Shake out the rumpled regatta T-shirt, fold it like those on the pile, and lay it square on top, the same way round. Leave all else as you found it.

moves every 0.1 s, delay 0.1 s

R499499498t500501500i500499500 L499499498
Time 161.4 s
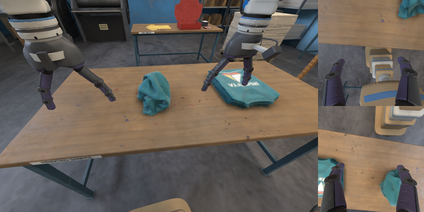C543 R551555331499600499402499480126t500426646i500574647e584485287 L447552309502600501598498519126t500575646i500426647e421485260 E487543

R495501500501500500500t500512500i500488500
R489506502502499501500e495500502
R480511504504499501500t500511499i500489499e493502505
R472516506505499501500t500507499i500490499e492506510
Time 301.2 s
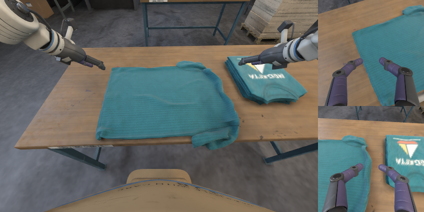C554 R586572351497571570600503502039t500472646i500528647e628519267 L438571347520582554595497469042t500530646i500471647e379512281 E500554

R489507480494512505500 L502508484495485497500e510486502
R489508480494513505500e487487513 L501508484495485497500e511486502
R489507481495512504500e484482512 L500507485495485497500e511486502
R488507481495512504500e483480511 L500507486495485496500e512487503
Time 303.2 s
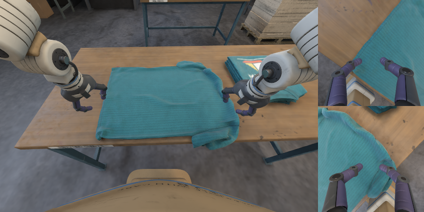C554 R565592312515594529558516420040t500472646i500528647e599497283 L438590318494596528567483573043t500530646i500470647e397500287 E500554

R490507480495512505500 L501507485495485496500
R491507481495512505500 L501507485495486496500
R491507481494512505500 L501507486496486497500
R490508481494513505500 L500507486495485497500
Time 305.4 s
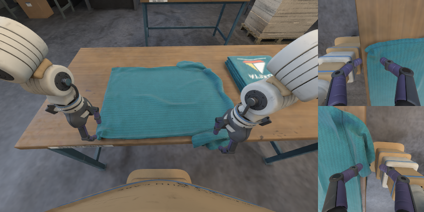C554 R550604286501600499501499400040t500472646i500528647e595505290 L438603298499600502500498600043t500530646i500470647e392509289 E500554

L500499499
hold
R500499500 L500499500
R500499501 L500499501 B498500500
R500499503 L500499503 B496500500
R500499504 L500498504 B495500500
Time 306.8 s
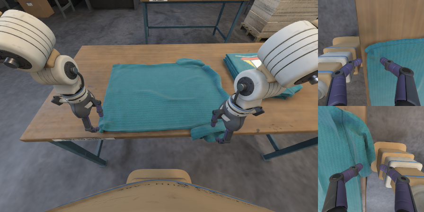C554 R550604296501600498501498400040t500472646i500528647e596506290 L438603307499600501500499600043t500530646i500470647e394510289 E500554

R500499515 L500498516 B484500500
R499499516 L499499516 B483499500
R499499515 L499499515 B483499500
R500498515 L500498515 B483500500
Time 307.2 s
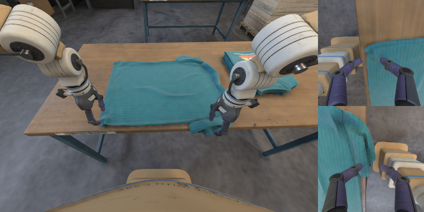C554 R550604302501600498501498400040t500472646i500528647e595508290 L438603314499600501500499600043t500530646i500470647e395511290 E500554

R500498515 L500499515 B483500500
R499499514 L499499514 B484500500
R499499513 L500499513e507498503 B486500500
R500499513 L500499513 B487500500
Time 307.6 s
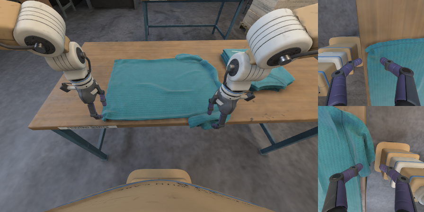C554 R550604309501600498501498400040t500472646i500528647e594508292 L438603321499600501500499600043t500530646i500470647e398511292 E500554

R500499511 L500498511 B488499500
R500499509 L500498509 B489499500
R500498507 L500498507 B490500500
R500498506 L500499506 B492500500
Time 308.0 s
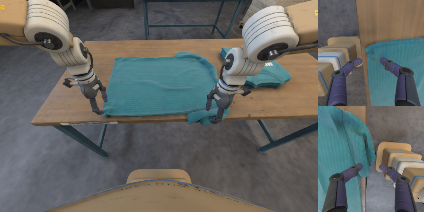C554 R550604314501600498501498400040t500472646i500528647e592509293 L438603326499600502500498600043t500530646i500470647e400511293 E500554

R500499504 L499499504 B494500500
R500499503 L500499503 B496500500
R500499501
hold
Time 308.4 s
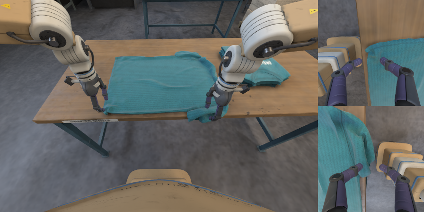C554 R550604316501600498501498400040t500472646i500528647e592509293 L438603328499600502500498600043t500530646i500470647e401511294 E500554

hold
hold
R501500497503500500500t500502500i500498500 L500500498
R501502495507500500500t500503500i500495499 L500502499
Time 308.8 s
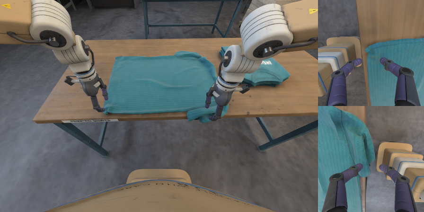C554 R550604316501600499501499400040t500472646i500528647e592509293 L438603328499600502500498600043t500530646i500470647e401511294 E500554

R501505493511500500500t500500501i500499500 L500504499
R501507492513500501500t500500501i500499500 L500505499
R501507492514500501500t500499500 L500506498
R501507492514500501500t500501499 L500505498
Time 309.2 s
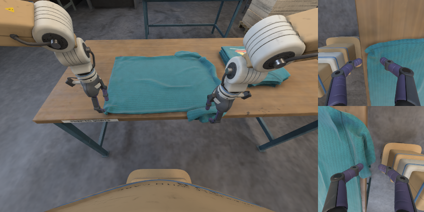C554 R550607314501599515501515401036t500473647i500526647e595510292 L437605328499600502500498600043t500530646i500470647e401513295 E500554

R500508492514500500500 L499505499
R500508492515500500500 L499506499
R500508492515500500500 L500507499
R498508491514499501500e471501510 L500506498
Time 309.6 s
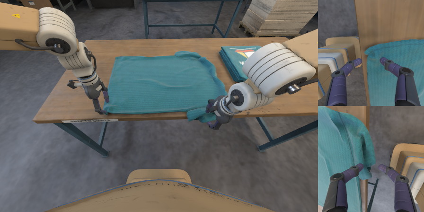C554 R550611312501594535501535406035t500474646i500526647e591512295 L437608328499600502500498600043t500530646i500470647e401515295 E500554

R492510488510498502500e443478505 L500505498
R498505493508500501500e423457492 L499503498
R505498500506502499500e444466488
R506496502e481486492
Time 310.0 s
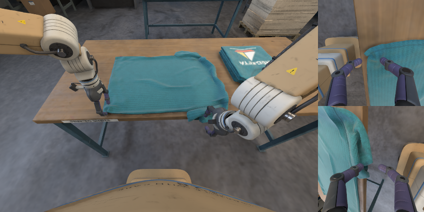C554 R550614310499587549501549413035t500474646i500526647e565501294 L437611328499600502500498600043t500530646i500470647e401516296 E500554

hold
hold
hold
L500499499
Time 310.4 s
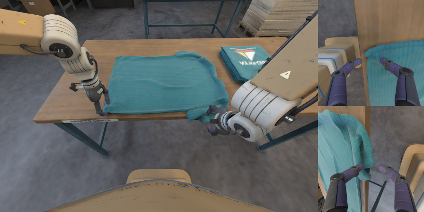C554 R551613311500587549501549413035t500474646i500526647e565500294 L437611328499600502500498600043t500530646i500470647e401516296 E500554

hold
R500499498
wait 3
R501504500 L502501499
R501509502e515517510 L504504500
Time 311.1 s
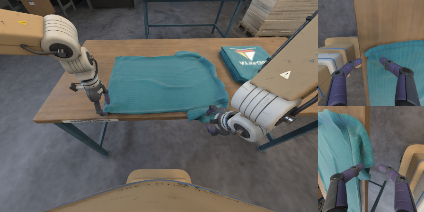C554 R551614311500587549501549413035t500474646i500526647e565501294 L437611328499600502500498600043t500530646i500470647e401516296 E500554

R502512505e522523512 L505506500
R504512506e524523510 L505506499
R503507503e516515506
hold
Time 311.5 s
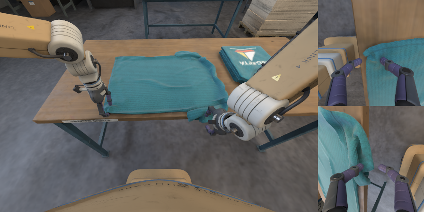C554 R551619313500587549501549413035t500474646i500526647e572509298 L439614328499600502500498600043t500530646i500470647e402518297 E500554

L500498499
L500499499
hold
hold
hold
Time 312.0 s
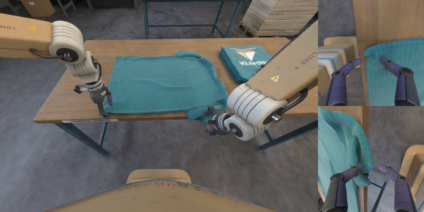C554 R552619313500587549501549413035t500474646i500526647e572509298 L439614328499600502500498600043t500530646i500470647e402518297 E500554

hold
L500499499
L501501499
L501502499
L500503499
L500503499
L500503499
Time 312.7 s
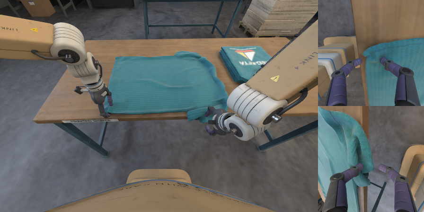C554 R552619313500587549501549413035t500474646i500526647e572509298 L439616328499600502500498600043t500530646i500470647e403519298 E500554

L500504499
L500504499
hold
L500499499t500501501
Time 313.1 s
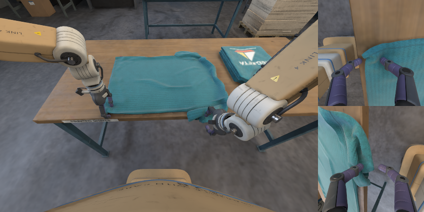C554 R552619313500587549501549413035t500474646i500526647e572509298 L439617328499600502500498600043t500529645i500470647e403520298 E500554

hold
hold
L500499498t500502501
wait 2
Rt500501500i500498500 L500500498t500498500i500502500
Rt500504500i500495500 L500501498t500495500i500505500
Ri500495500 Lt500494500
Rt500504500i500495500 Li500505500
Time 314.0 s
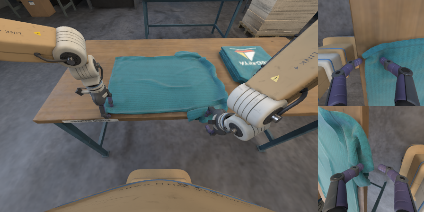C554 R551619313500587549501549413030t500476646i500523647e572509298 L439617328499600503500497600039t500528646i500473647e403520298 E500554

Rt500504500i500495500 Lt500494500i500505500
Rt500504500i500495500 Lt500494500i500505500
Rt500504500i500495500 Li500505500
Rt500504500i500495500 Lt500494500i500505500
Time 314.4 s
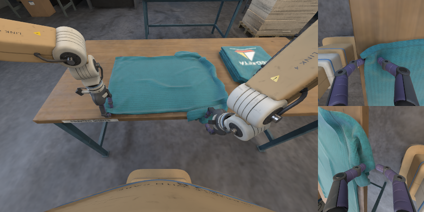C554 R551619313500587549501549413020t500481646i500517647e572509298 L439617328499600503500497600027t500522646i500478647e402520298 E500554

Rt500504500i500495500 Lt500494500i500505500
Rt500504500i500495500 Li500505500
Rt500504501i500495500 Lt500494500i500505500
Rt500504501i500495500 Lt500494500i500505500
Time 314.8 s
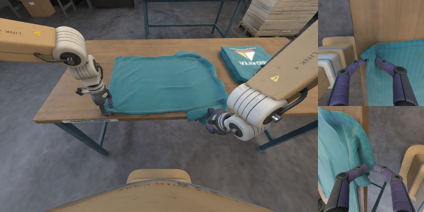C554 R551619313500587549501549413010t500486646i500512647e572509298 L439617328499600503500497600016t500517646i500484647e402520298 E500554

Rt500505500i500495500 Li500505500
Rt500506500i500495500 Lt500494500i500505500
Rt500506500i500494500 Lt500494500i500505500
Rt500505500i500494500 Lt500494500i500506500
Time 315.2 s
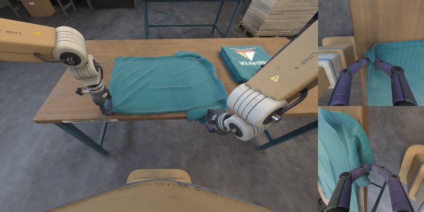C554 R551619313500587549501549413000t500492646i500507647e572509298 L439617328499600503500497600005t500511646i500489647e402520298 E500554

Rt500506499i500494499 Lt500501500i500506500
Rt500506497i500491496 Li500507499
Rt500516492i500477487 Lt500501499i500508499
Rt500524486i500466477 Li500508499
Rt500526484i500463474 Lt500498499i500504498
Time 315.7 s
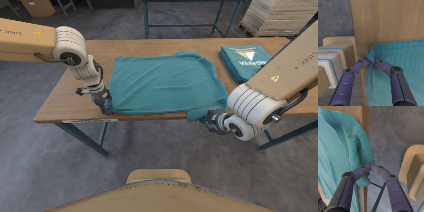C554 R551619313500587549501549413000t500495646i500505648e572509298 L439617328499600502500498600001t500511646i500494648e402520298 E500554

Lt500489495i500517491
Lt500480490i500529482
R500499500 Lt500475486i500536475
hold
hold
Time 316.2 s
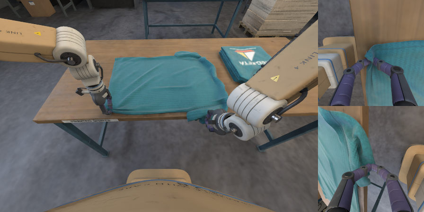C554 R552619313500587549501549413000t500495646i500505648e573509298 L439617328499600502500498600000t500510645i500494647e403520298 E500554

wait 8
Rt500516490i500472482
Rt500496497i500497494
Rt500479500i500520499
Ri500525500
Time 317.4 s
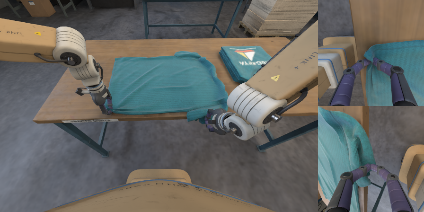C554 R552619313500587549501549413001t500489644i500507645e573509298 L439617328499600502500498600000t500510645i500494647e403520298 E500554

Rt500480502
hold
Rt500495500i500505500
hold
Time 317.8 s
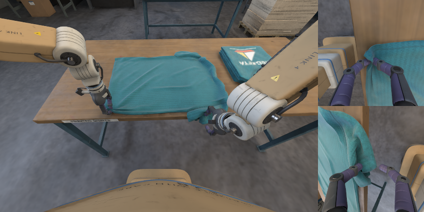C554 R552619313500587549501549413043t500470646i500529647e573509298 L439617328499600502500498600000t500510645i500494647e403520298 E500554

hold
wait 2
R500500498502500500500
R499502497504500500500e492511505
R499504497505500500500e484516506
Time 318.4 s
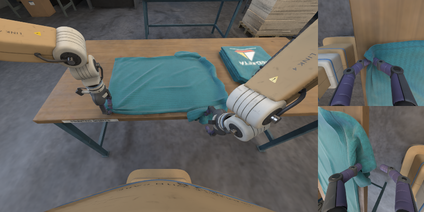C554 R551620313500586551501551414043t500470646i500530647e571511299 L439617328499600502500498600000t500510645i500494647e403520298 E500554

R499506497507500500500e476520507
R500507497507500500500e472525507
R500506498507500500500e473526505
R500505500506500500500e479525504
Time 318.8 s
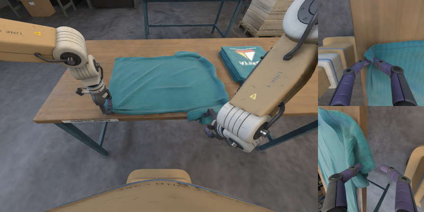C554 R552623313500581559501559419044t500470646i500530647e560520302 L439617328499600502500498600000t500510645i500494647e403520298 E500554

R500505500505500500500e487523502
hold
R500501499
hold
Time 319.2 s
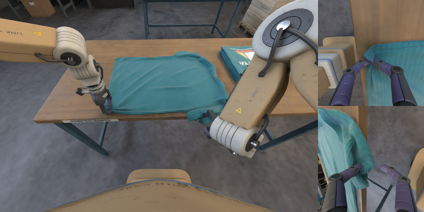C554 R551624314499578562501562422043t500470646i500530647e556526302 L439617328499600502500498600000t500510645i500494647e403520298 E500554

hold
Rt500499501
Rt500504501i500495500
hold
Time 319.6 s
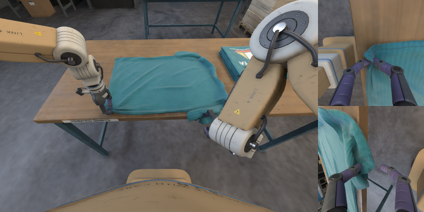C554 R551624314500578563501563422042t500471646i500529647e555526302 L439617328499600502500498600000t500510645i500494647e403520298 E500554

Rt500504500i500495500
Rt500500499i500495500
Rt500499500i500495500
Ri500495500
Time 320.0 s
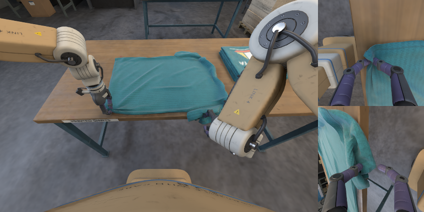C554 R551624314500578563501563422035t500471645i500523647e555526302 L439617328499600502500498600000t500510645i500494647e403520298 E500554

Rt500499501i500495500
Ri500495500
Ri500495500
Ri500495500
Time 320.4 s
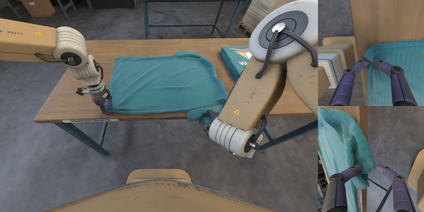C554 R551624314500578563501563422030t500471646i500517647e555526302 L439617328499600502500498600000t500510645i500494647e403520298 E500554

Ri500495500
Ri500495500
Ri500495500
Ri500495500
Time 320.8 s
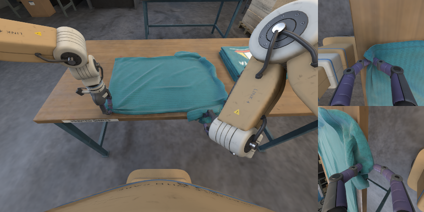C554 R551624314500578563501563422024t500471646i500512647e555526302 L439617328499600502500498600000t500510645i500494647e403520298 E500554

Ri500495500
Ri500495500
Ri500495500
Ri500495500
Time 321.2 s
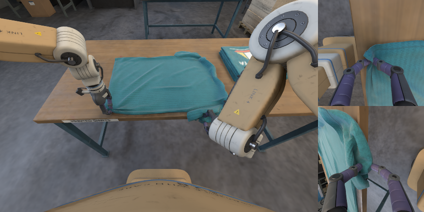C554 R551624314500578563501563422019t500471646i500506647e555526302 L439617328499600502500498600000t500510645i500494647e403520298 E500554

Ri500494500
Rt500505499i500492496
Rt500516496i500480488
Rt500525492i500471479
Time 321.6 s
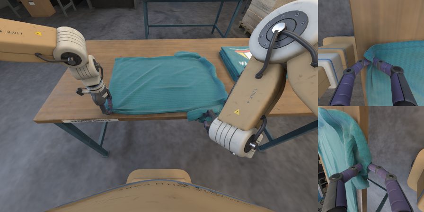C554 R551624314500578563501563422007t500473645i500496643e555526302 L439617328499600502500498600000t500510645i500494647e403520298 E500554

Rt500525491i500475481
Rt500522492i500479485
hold
Ri500478484
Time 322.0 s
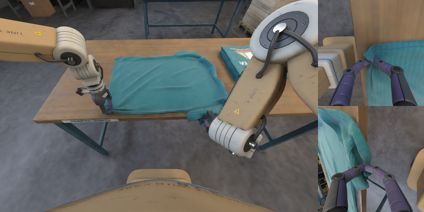C554 R551624314500578562501562422000t500478645i500492641e555527302 L439617328499600502500498600000t500510645i500494647e403520298 E500554

Rt500522491i500477484
R500496498499500500500 L500499499
R499489498496500500500 L500495499
R498480498492500500500i500477483 L500490499
R497472500489500500500e571468490 L500485499
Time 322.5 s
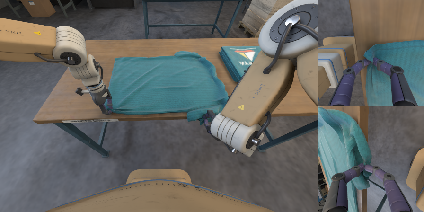C554 R551622314500581559501559419000t500478645i500492641e566519302 L439616328499600502500498600000t500510645i500494647e403519297 E500554

R495467502487500500500e569468483 L501482499
R496465504486500501500 L501483500
R495465505486499501500 L500484501
R495466507490499501500 L500485502
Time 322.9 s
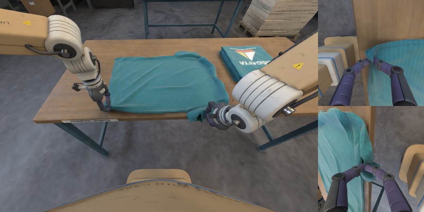C554 R550609315500590544500544410000t500478645i500492641e588506293 L439610328499600502500498600000t500510645i500494647e402515296 E500554

R496466510492500500500 L501486503
R496466512494500500500 L501487505
R496466515494500500500 L500487506
R496469518495500500500 L499487507
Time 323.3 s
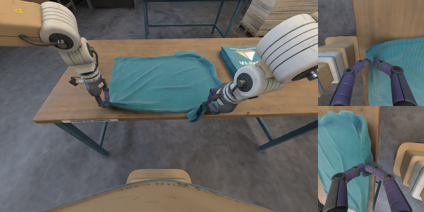C554 R548595319500594534501534406000t500478645i500492641e594498287 L439604330499600502500498600000t500510645i500494647e403512296 E500554

R496472521495500500500e494489495 L499488508
R497477522495500500500 L499490509
R498481522496501500500 L499492509501500500500
R498485523 L499493510502500500500
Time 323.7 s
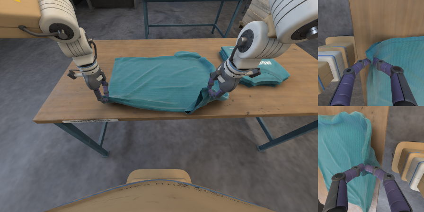C554 R547585328499596526501526404000t500478645i500492641e591495285 L439600334499600502500498600000t500510645i500494647e405511296 E500554

R497487525501500499500 L499494511503500500500
R496489528503500499500 L500494514503500500500
R496490530503500500500 L499495516503500500500
R496490532503500500500 L499495517503500500500
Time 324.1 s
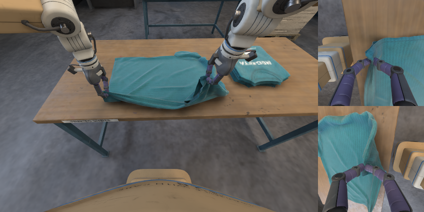C554 R545580339500596527500527404000t500478645i500492641e586495288 L439598340499600505500495600000t500510645i500494647e408510296 E500554

R497491533503500500500 L499496517503500501500
R498495532505500500500 L499498516504500501500
R498500530507500500500 L500500515504500500500
R498504530509500500500 L501500514504500500500
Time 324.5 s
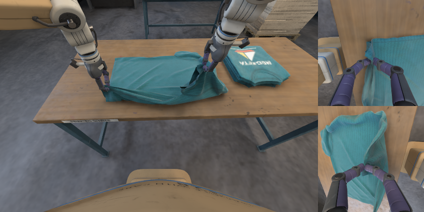C554 R544578353500595531501531405000t500478645i500492641e580498291 L438598348498600509500491600000t500510645i500494647e411511297 E500554

R499507530510500500500 L501501513504500500500
R500510529510500501500 L500503512504500500500
R501513528511500501500e496515509 L500505512504500500500
R501515526511500500500 L500507512504500500500
